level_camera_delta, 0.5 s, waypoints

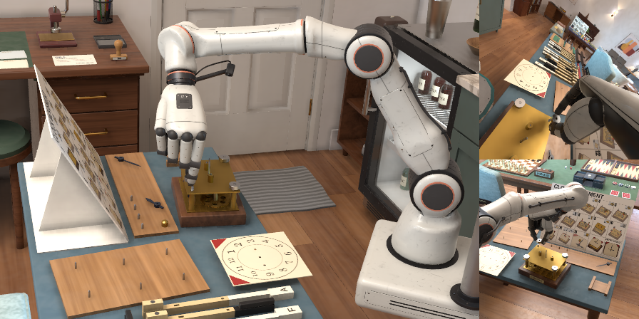R -56 787 1487, 1 100 -3, 12 -3 -99, 9, tips 22 43 176, 22 85 178, 10 63 89, -14 60 79, -31 59 72. Base. Camera 913, 3 45 89, 100 -7 0

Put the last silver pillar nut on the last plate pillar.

R506507500500500500491t500509498i501492497m500500500r500500500l501500500 B500500500
